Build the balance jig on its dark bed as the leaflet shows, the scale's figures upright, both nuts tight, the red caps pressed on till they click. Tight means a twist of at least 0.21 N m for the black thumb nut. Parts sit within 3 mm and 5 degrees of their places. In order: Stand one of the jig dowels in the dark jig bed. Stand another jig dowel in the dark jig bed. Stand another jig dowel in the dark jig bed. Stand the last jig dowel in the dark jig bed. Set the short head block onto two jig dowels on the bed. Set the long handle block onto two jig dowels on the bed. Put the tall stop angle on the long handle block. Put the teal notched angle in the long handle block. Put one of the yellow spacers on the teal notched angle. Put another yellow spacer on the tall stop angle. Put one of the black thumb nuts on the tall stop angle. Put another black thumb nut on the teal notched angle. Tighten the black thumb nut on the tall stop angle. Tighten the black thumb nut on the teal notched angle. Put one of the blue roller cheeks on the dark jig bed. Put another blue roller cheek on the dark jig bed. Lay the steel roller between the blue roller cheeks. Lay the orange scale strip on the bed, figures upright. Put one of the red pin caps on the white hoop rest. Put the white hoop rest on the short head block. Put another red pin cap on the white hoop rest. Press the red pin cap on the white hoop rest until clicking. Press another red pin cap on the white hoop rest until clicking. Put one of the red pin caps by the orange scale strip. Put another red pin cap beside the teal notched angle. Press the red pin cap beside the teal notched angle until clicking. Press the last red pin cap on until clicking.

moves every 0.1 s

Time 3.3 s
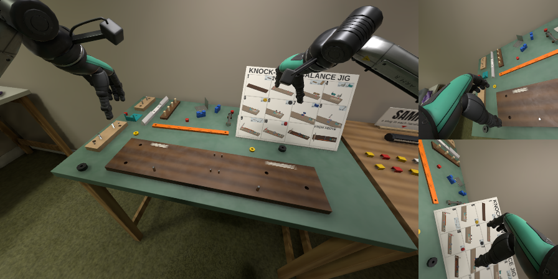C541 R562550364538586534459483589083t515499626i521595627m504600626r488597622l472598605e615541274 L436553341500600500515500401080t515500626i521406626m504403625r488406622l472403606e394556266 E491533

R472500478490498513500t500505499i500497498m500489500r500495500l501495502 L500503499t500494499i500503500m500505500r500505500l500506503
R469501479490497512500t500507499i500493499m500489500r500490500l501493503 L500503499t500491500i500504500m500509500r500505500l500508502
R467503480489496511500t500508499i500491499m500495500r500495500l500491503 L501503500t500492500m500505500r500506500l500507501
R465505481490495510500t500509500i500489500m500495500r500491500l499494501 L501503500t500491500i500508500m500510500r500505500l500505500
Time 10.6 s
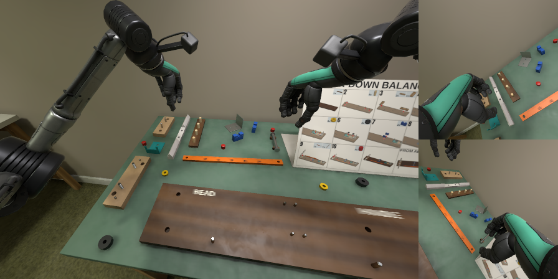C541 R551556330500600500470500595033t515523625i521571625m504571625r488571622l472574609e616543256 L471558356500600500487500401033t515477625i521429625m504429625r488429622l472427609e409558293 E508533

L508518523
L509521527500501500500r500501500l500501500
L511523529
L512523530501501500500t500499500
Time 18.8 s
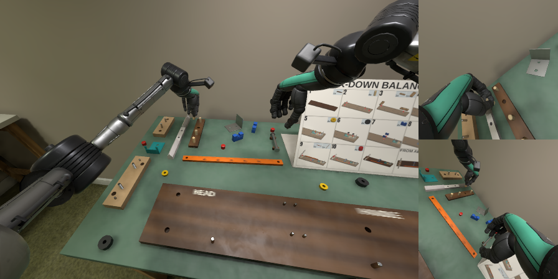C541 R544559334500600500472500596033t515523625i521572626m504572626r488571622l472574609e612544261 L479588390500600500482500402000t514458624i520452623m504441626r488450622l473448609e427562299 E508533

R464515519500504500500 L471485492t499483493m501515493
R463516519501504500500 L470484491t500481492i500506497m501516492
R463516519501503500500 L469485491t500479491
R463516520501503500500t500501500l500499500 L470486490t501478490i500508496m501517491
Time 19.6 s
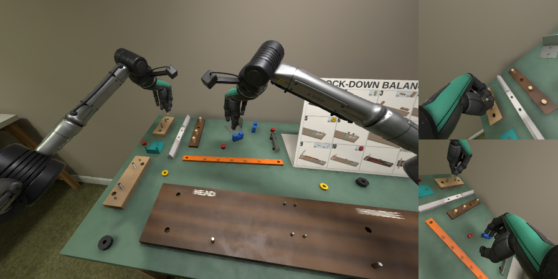C541 R513573351500600499482501598031t515524625i521570625m504570625r488570622l472572609e587547282 L454577381500600501481501402000t515458624i521452623m504441626r488450622l473448609e407561290 E508533

R462516519501503500500i500499500m500499500 L469495484t503482492i500503498m501510496
R462516519501503500500i500499500 L470496483499499501500i499505498m501512495
R462516519501503501500 L470497483
R462516518 L469497483500498500500t502482492i499506497
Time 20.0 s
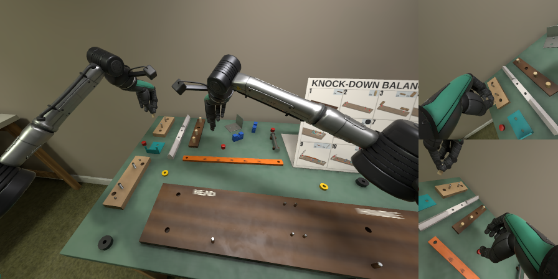C541 R497580359500600499487501599030t515524625i521569625m504570625r488570622l472572609e570547288 L441575374499600500483500401000t515456623i521450623m503440627r488450622l473448609e397561283 E508533

R462517518501501500500 L469498483t503484493i500506498
R464518517 L470497483499499500500
R472521513 L472497485499499500500
R481524508e480498501 L476497487
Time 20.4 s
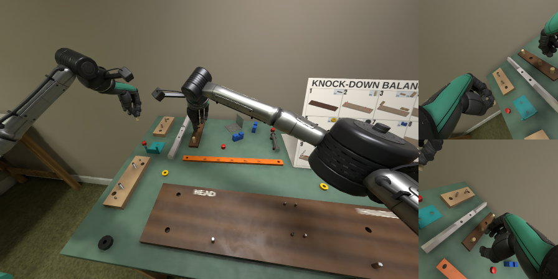C541 R482588365501600499487501599030t515524625i521569625m504569625r488570622l472572609e553548290 L428574367500600500485500401000t516456623i521450624m503440627r488450622l473448609e388559274 E508533

R491523504e492495501 L482498489
R499518502e499499500 L488499492
R501510501 L493499496
hold
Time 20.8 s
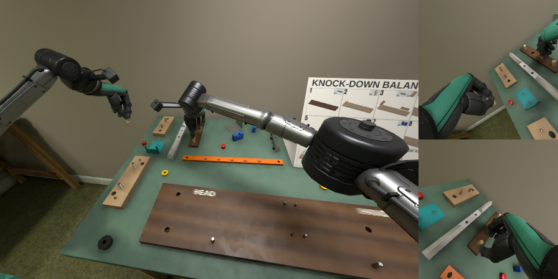C541 R480595367500600500488500599030t515524625i521569625m504569625r488570622l472572609e551547290 L422573364500600500485500401000t516456623i522450624m503441627r488450622l473448609e384557269 E508533

L500500499
L501500500500499500500
hold
hold
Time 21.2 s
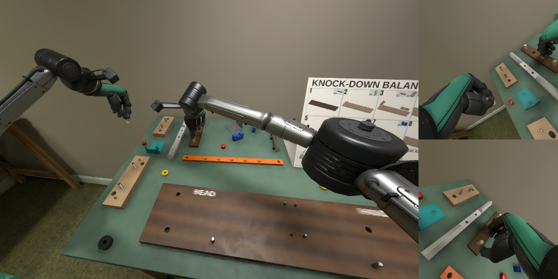C541 R480595367500600500487500599030t515524625i521569625m504569625r488570622l472572609e551547290 L422574364500600500486500401000t516456623i522450624m503441627r488450622l473448609e384557269 E508533

R501502499
R501505499
R500508500
R500510500
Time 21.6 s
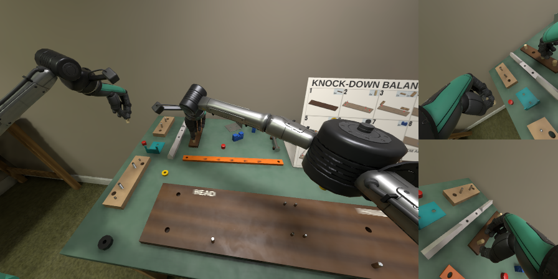C541 R480597367500600500488500599030t515524625i521569625m504569625r488570622l472572609e551548289 L422574364500600500486500401000t516456623i522450624m503441627r488450622l473448609e384557269 E508533

R500511500 Lt502485494m502512494
R500511500500501501500
R499508499 L500499499
R500505499
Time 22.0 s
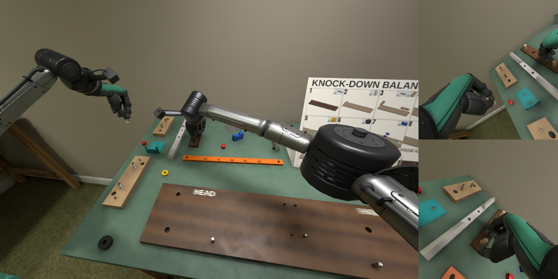C541 R480602367499600500488500599030t515524625i521569625m504569625r488570622l472572609e551550289 L422574363500600500486500401000t516456623i522450624m503440627r488450622l473448609e384557269 E508533

R500502500
R500501500
L500500500
hold
Rt500503500i500498500m500498500r500497500l500497500
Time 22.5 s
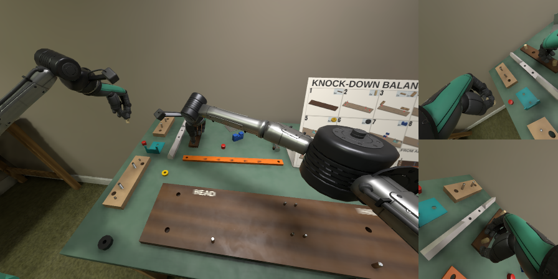C541 R480603367499600500488500599030t515524625i521569625m504569625r488570622l472572609e551550289 L422574363500600500486500401000t516456623i522450624m503441626r488450622l473448609e384557269 E508533

Rt500509500i500492500m500492500r500492500l500492500
Rt500512500i500489500m500489500r500488500l500488500
Rt500506500i500494500m500494500r500495500l500494500
Rt500506498i500497499m500499499r500495500l501495500
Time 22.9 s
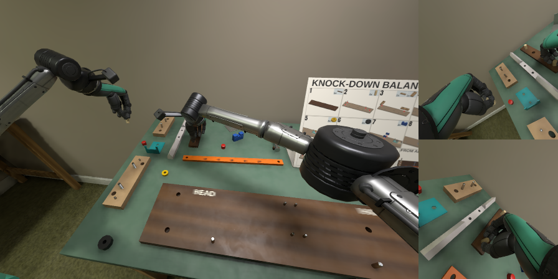C541 R480603367499600500488500599011t516534625i521560625m504560625r488560622l472562609e551550289 L422574363500600500486500401000t516456623i522450624m503441626r488450622l473448609e384557269 E508533

Rt499502500i500498500m500498500l501497500
Rt500502499i500499500m500499500r500497500
Rt500507498i500496499m500497500
Rt500501500i500499500m500499500
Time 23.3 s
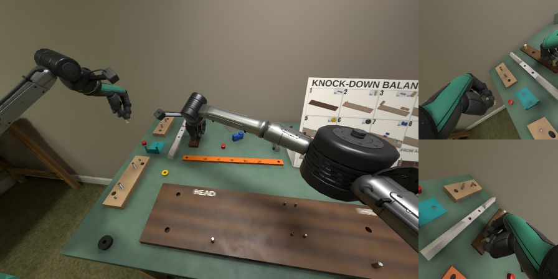C541 R480603367499600500488500599005t515538623i521558625m504559625r488557622l473559609e551550289 L422574363500600500486500401000t516456623i522450624m503441626r488450622l473448609e384557269 E508533

Rt500501500i500499500r500497500l500497500
Rt500506498i500496499m500497499 Lt502485494m501513494l500501500
Rt501514495i500493497m500496498
Rt501514495
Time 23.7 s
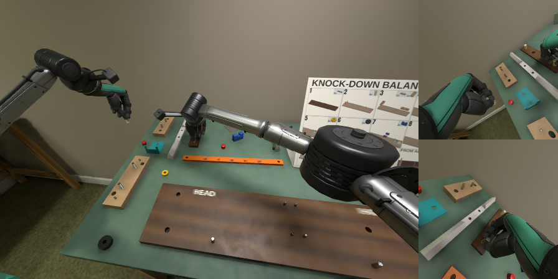C541 R480603367499600500488500599002t516540623i521556624m504559625r488555622l473556609e551550289 L422574363500600500486500401000t517456623i522450624m503441626r488450622l473448609e384557269 E508533

Ri499494498m500495498r500499500
Rm501493497
Rt500509497 Lt501482492m501510496
Rm501492497l500499500
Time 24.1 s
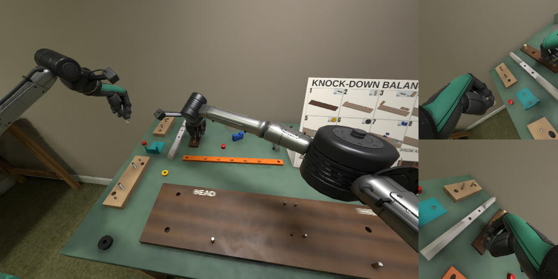C541 R480603367499600500488500599001t516542623i521555624m504560625r488554622l473556609e551550289 L422574363500600500486500401000t516455623i522450624m503441627r488450622l473448609e384557269 E508533

Rr500499500
Lt501486494i499505498m502510496r500501500
Rt500509497m501493497 Lt500490496i499503499m502508497
R500497500t500508497i500497499m501494497
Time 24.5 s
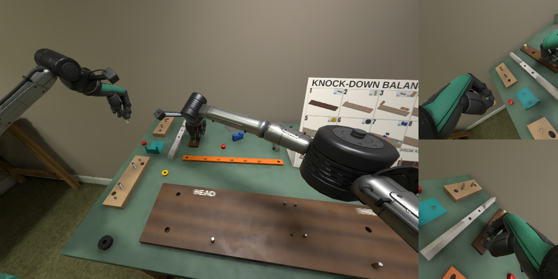C541 R480603367499600500488500599001t516541623i521554624m504559625r488553622l473555609e551550289 L422574363500600500486500401000t516455623i521449624m503440627r488451622l473448609e384557269 E508533

R500495500t500507498m500494498 Lt501487495i499505498m501510496
R500494500500499499500t500506498i500498500m500495498 Lt501484493i499507497m501511495
R500494499m500493498 Lt502482492
R500493500r500499500l500499500 Li499508497m502512495l500501500
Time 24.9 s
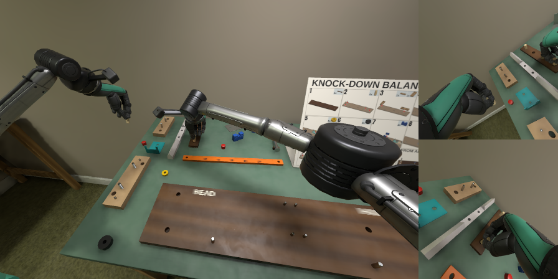C541 R480600366500600500487500599001t516541623i521555625m503559626r488553622l473555609e551549289 L422574363500600500486500401000t516455623i521449624m503440627r488451622l473448609e384557269 E508533

R500492500t500505499m501494498
R500488500t499503499i500499500m501495498
R501483499t499502500i499500500
R505477498500501500500t499501499i500501500m501496498e507483502
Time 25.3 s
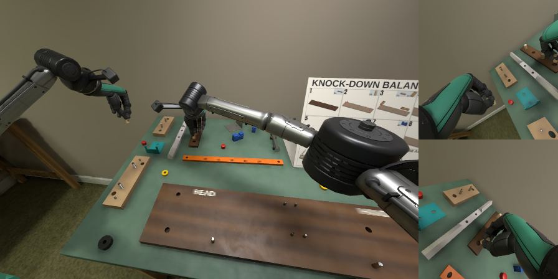C541 R480595366500600500488500599002t515540624i521554625m504559626r488552622l473554609e551547290 L422574363500600500486500401000t516455623i521450624m504440628r488451622l473449609e384557269 E508533

R510473495500503500500t499500500i500502501m501497499e513479502
R518475491500506500500t499500500
R525480489500508500500t499500500m500498499
R528483488500508500500
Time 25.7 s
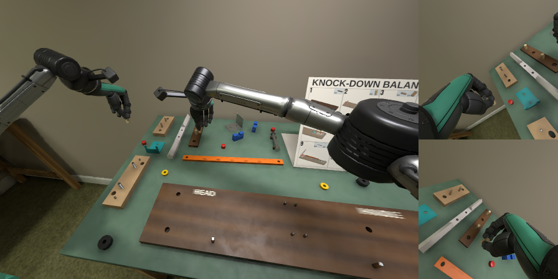C541 R488585363500600501497499600005t515537624i521557626m504559626r488552622l473554609e559540290 L422573363500600500486500401000t516455623i521450624m504440628r488451622l473449609e384557269 E508533

R527484488499508500500i500500499
R521488490499506500500t500501499
R514491494499504500500t500501500
R507496497t500502500i500499500
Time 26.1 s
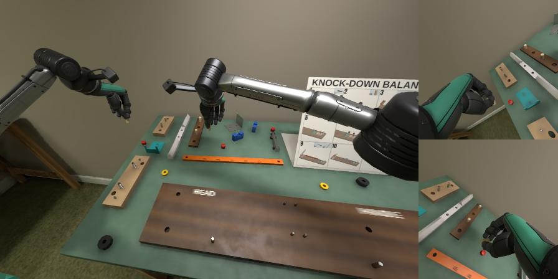C541 R496580359500600500504500600005t515537624i521557625m504558625r488552622l473554609e568537289 L422573363500600500486500401000t516455623i521450624m504440628r488451622l473449609e384557269 E508533

Rt500504499i500498500m500498499
hold
Rt500505498i500498499m500497499r500499500l500499500
Rt500504499
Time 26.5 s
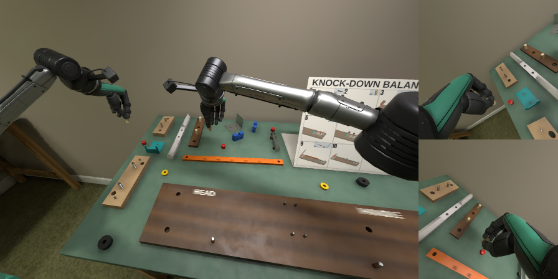C541 R496580359500600500504500600004t515538624i521556625m504558625r488551622l473554609e568537289 L422573363500600500486500401000t516455623i521450624m504440628r488451622l473449609e384557269 E508533

Rt499503499 B495497500
B487490500
Rt500504499 B478482500
R503496495501500500500 B469476500
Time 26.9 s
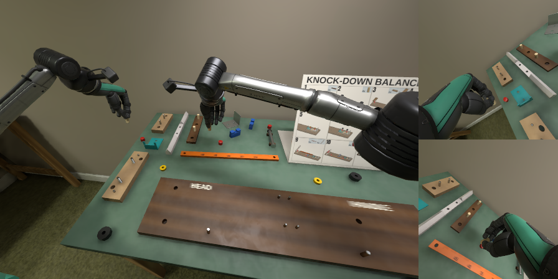C541 R496581359500600499504501600004t515538624i521556625m504558625r488551622l473553609e568537289 L422574363500600499486499401000t516455623i521450624m504440628r488451622l473449609e383557270 E508533

B462471500
B457467500
B454465500
B453464500
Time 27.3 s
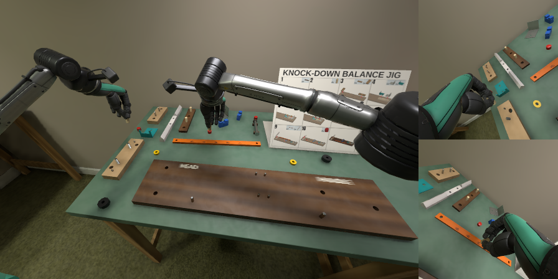C541 R496580359500600500504500600004t515538624i521556625m504558625r488551622l473553609e568537288 L422573363500600500486500401000t516455623i521450624m504440628r488451622l473449609e384557269 E508533

B454464500
Rt499503499i499499500 B456466500
B461470500
B468476500
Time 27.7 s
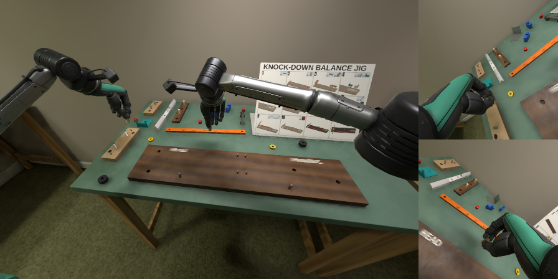C541 R496580359500600500504500600004t515538624i521556625m504558625r488551622l473553609e566537291 L422573364499600500486500401000t516455623i521450624m504440628r488451622l473449609e382557272 E508533

Ri500499500 B476482500
Rt499502499 B485489500
Rm501498499
hold
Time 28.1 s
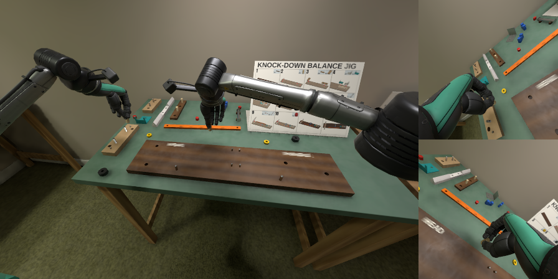C541 R496580359500600500504500600004t515537624i521556625m504558625r488551622l473553609e568537289 L422573363499600500486500401000t516455623i521450624m504440628r488451622l473449609e383557269 E508533

hold
Rt500504499
Rt500505499
Rm500497499 Lt503482492
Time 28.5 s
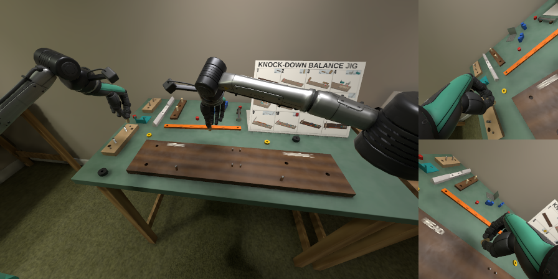C541 R496580359500600500504500600004t515538624i521556625m504559626r488551622l473553609e568537289 L422573363500600500486500401000t516455623i521450624m504440628r488451622l473449609e384557269 E508533

Rt500504499
Rt500503499
Rt500502500m500497499
hold
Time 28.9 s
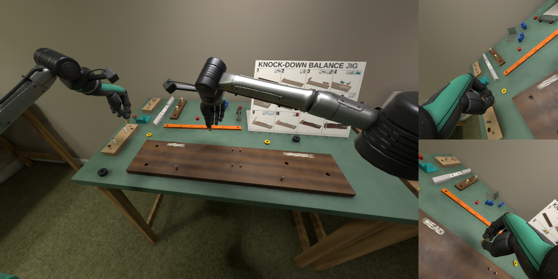C541 R496580359500600500504500600004t515538624i521556625m504558626r488551622l473553609e568537288 L422573363500600500486500401000t516455623i522450624m504440628r488451622l473449609e384557269 E508533

Rm500498499
E510502
E527507
E542512
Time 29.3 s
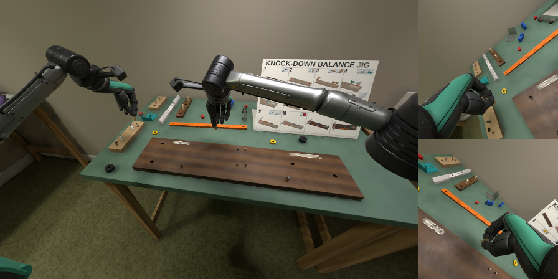C542 R504580359500600500510500599004t515538625i521556625m504558626r488551622l473553609e571536285 L430573368500600500481500402000t516455623i522450624m504440628r488451622l473449609e386556276 E511534

E540512
hold
hold
hold
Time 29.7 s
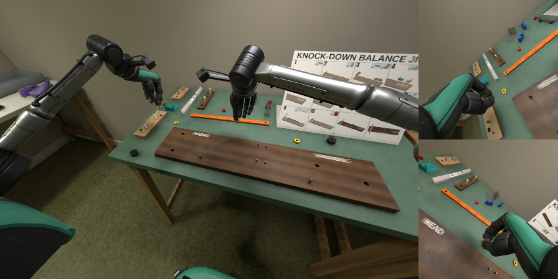C543 R519579358500600500521500598004t515538625i521556625m504558626r488551622l473553609e577536276 L447572375500600500470500405000t516455623i522450624m504440628r488451622l473449609e393556288 E518536

hold
hold
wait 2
Rt500502499 L508505496501500500500
Rt500501499 L516510491503500501500
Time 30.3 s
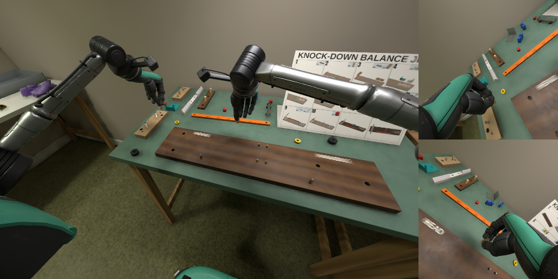C543 R519579358500600500522500598004t515538625i521556625m504558626r488551622l473553609e578536276 L449574374499600501469501405000t516455623i522450624m504440628r488451622l473449609e393556288 E518536

Ri500501500 L525516487505500501500
L530519484506500501500
L534522483506500501500
Rt500503499i500499499 L533523483506500501500
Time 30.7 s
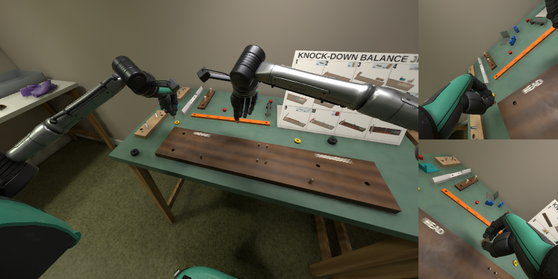C543 R519579358500600500522500598005t515537624i521557625m504558625r488551622l473553609e578536276 L462582368497600510469508405000t516455623i522450625m504440628r488451622l473449609e393560287 E518536

Rt500505499i500497500 L525528487505501500500
L516532491503501500500t504483492m501513494
Ri500498500 L508529496
Rm500497499 L503521498
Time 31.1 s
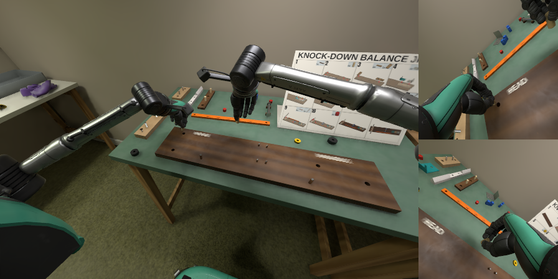C543 R519579358500600500522500598004t515538624i521556626m504558625r488551622l473553609e578536276 L468594365497599513469512406000t517455623i522450625m503440627r488451622l473449609e394565285 E518536

L500511500t501482492
Rt499503499i500499499m500498499
Rt499502499
hold
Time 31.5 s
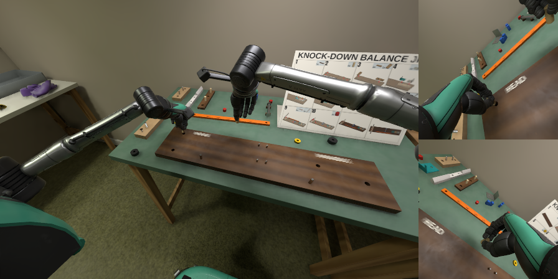C543 R519579358500600500522500598004t515538624i521556625m504558625r488551622l473553609e578536276 L468596365497599513469512406000t516455623i522450625m503440627r488451622l473449609e394565285 E518536

Rt499501500i499500500
Rt500503499
Rt500504499i500499500 L500501500
L500502500
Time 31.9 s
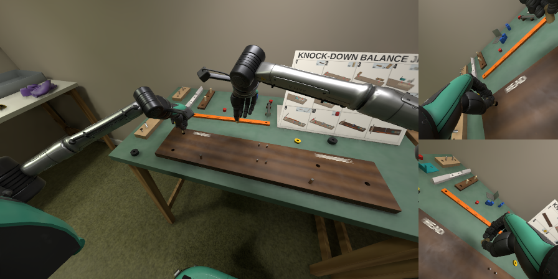C543 R519579358500600500522500598004t515538624i521556625m504558625r488551622l473553609e578536276 L468596365497599513469512406000t516455623i522450625m503440627r488451622l473449609e394565285 E518536

Rt499503499 L500503500
L500503500
Rt499502500i500499500 L500503500
L500503499
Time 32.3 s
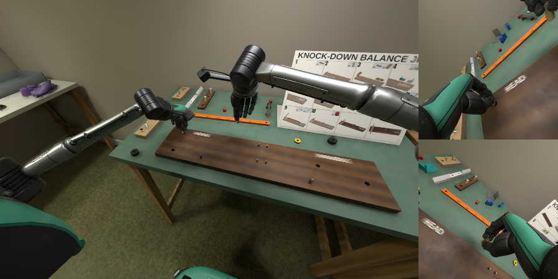C543 R519579358500600500522500598005t515537625i521556626m504558625r488551622l473553609e578536276 L468597365497599514469512406000t516455623i522450625m503440627r488451622l473449609e394566285 E518536

L500504500t502480490i498509495m501513494
Rt500502499m500498500 L500505500t503477488i498511494m501514493
Lt504474486i498513494m501515493
L498505500t504475487i499513494
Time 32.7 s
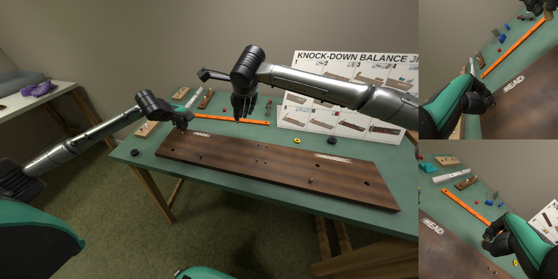C543 R519579358500600500522500598005t515537624i521556626m504558626r488551622l473553609e577536276 L468598365498599514468512406000t514453622i519449624m501439627r488451622l473449609e394566285 E518536

Rt500501499 L498505501500499501500t505476487m503516493
Rt500501500 L497505501500499501500
hold
hold
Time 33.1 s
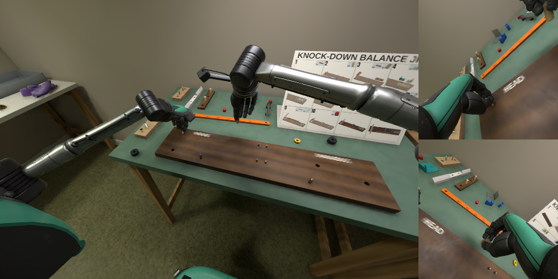C543 R519579358500600500522500598005t515537625i521556626m504558626r488551622l473553609e577536277 L468598365498599514469513406000t514453622i520449624m502439628r488451622l473449609e394566285 E518536

hold
hold
L496504501
L495504500
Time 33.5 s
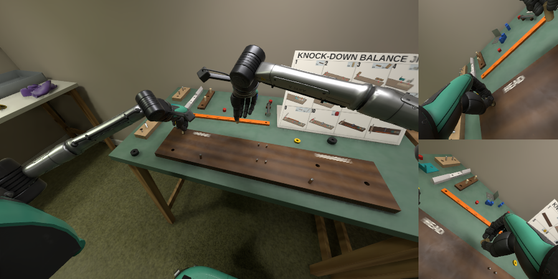C543 R519579358500600500522500598005t515537625i521556626m504558626r488551622l473553609e577536277 L468598365498599514469513406000t514453622i520449624m502439628r488451622l473449609e394566285 E518536

Rm500499499 L495505500
L494505500t506477488m503518492
L494506501
L494507501
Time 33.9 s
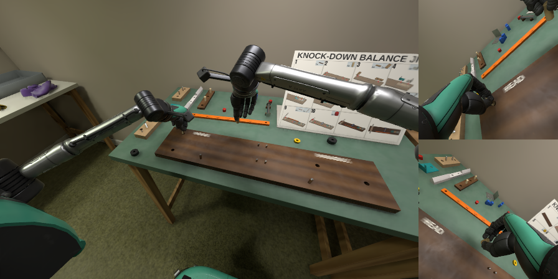C543 R519579358500600500522500598005t515537625i521556626m503558625r488551622l473553609e577536277 L468598365498599515469513406000t514453622i520449624m502438628r488451622l473449609e393566284 E518536

L495508501
hold
L495509501
L495506501t508478488m503519491
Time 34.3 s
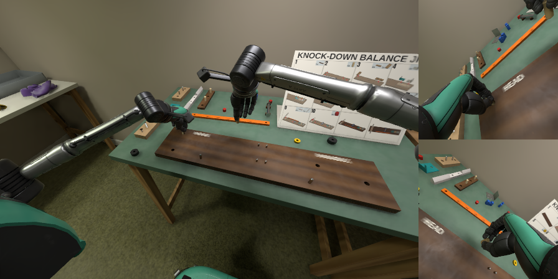C543 R519579358500600500522500598005t515537625i521556626m503558625r488551622l473553609e577536277 L468599365498599514469513406000t514453622i520450624m502438628r488451622l473449609e393566284 E518536

hold
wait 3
L495507501
hold
L495508501
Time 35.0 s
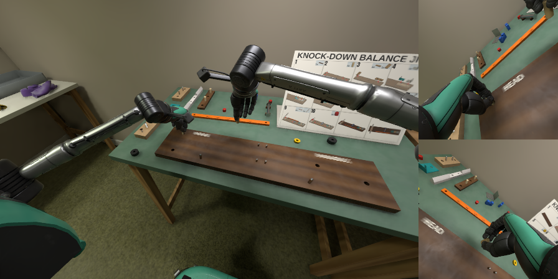C543 R519579358500600500522500598005t515537625i521556626m503558625r488551622l473553609e577536277 L468599365498599515469513406000t514453622i520449624m502438628r488451622l473449609e393566284 E518536

L494509502
hold
L494510501t509478489m503519490
hold
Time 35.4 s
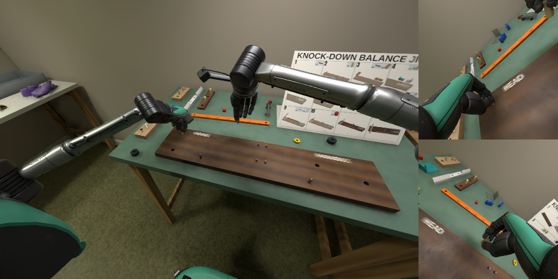C543 R519579358500600500522500598005t515537625i521556626m503558625r488551622l473553609e577536277 L467599365498599515469514406000t514453622i520450624m502438628r488451622l473449609e392566284 E518536

Lt504477488m503516493
hold
hold
hold
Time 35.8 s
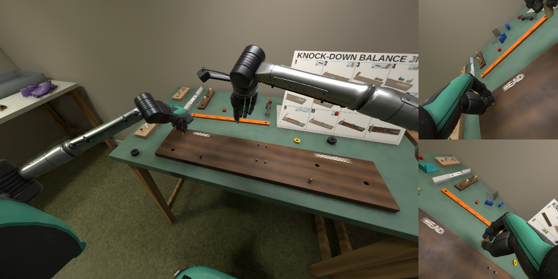C543 R519579358500600500522500598005t515537625i521556626m503558625r488551622l473553609e577536277 L467599365498599515469514406000t514452622i520450624m502438628r488451622l473449609e392566284 E518536

L494510502
L494511502
L494512502
hold
L494513502
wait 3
L494512502
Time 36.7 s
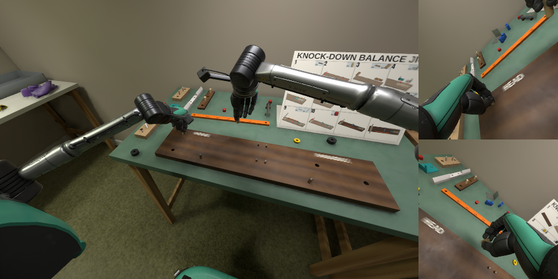C543 R519579358500600500522500598005t515537625i521556626m503558625r488551622l473553609e577536277 L467599365498599515469514406000t514452622i520450624m502438628r488451622l473449609e392566284 E518536

L495510502
L495508502
L496506501
L497504501
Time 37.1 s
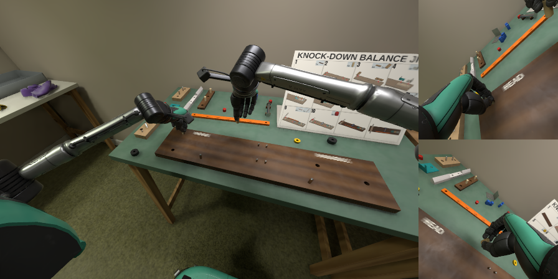C543 R519579358500600500522500598005t515537625i521556626m503558625r488551622l473553609e577536277 L467599365498599515469513406000t514452622i520450624m502437628r488451622l473449609e393566284 E518536

L498502501
L499501500
L499500500
hold
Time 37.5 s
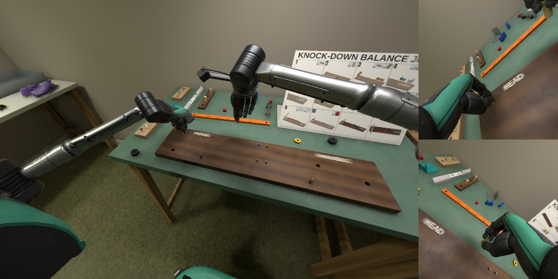C543 R519579358500600500522500598005t515537625i521556626m503558625r488551622l473553609e578536276 L468599364497599514469512406000t513452622i520450624m502437629r488451622l473449609e393566284 E518536

hold
Lt503488495i500506498m501510497
Lt501500500i500499500m500501500
L500501500t500501500m500499500r500499500l500499500
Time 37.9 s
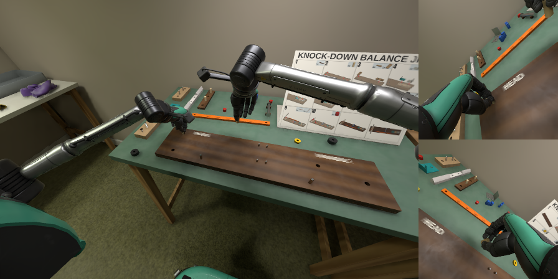C543 R519579358500600500522500598005t515537625i521556626m503558625r488551622l473553609e578536276 L467599364497599514469512406000t513453622i520450624m502436629r488451622l473449609e393566284 E518536

Lt500501500i500498500m501498500r500498500l500498500
Lt501501499i500497500m501498499r500497500l500497500
Lt501502499i500496500m500498499r500496500l500496500
Lt502511501i500488501m501496497r500486501l500490500
